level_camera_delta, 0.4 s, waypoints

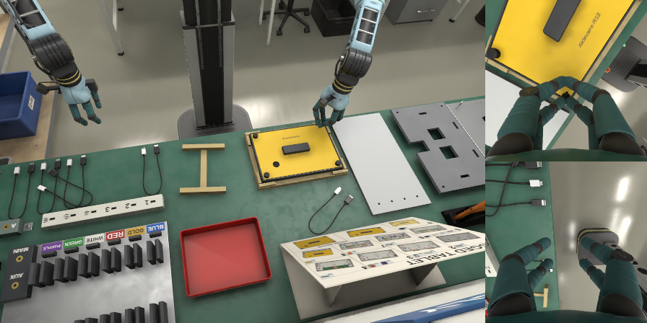R -419 690 568, 0 100 1, -21 -1 98, 42, tips 19 -30 131, 19 29 131, -19 29 131, -19 -29 131. L 301 752 613, -16 98 -14, -67 0 74, 0, tips 19 3 130, 19 -6 131, -19 -8 131, -19 7 131. Base. Camera 1631, 4 86 51, 100 -5 0

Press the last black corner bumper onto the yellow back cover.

R500500500500501500501t500500499i500500500m500500500r500500500 L500504500500500500500t500471479i500542462m500543463r500457462 B500500500
